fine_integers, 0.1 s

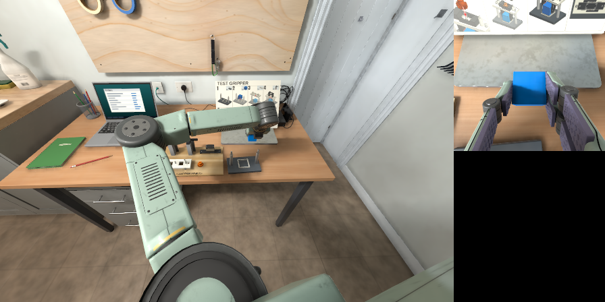R 741 -317 97, 59 -19 -79, -29 -96 1, 39. Base. Camera 233 -24 553, 67 -21 -71, -30 -95 0
74111,-31746,9707,28466,-4262,9776,3940,0,0,0

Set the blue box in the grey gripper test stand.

68388,-29611,10807,28592,-4190,9637,3364,-23,-1,-1
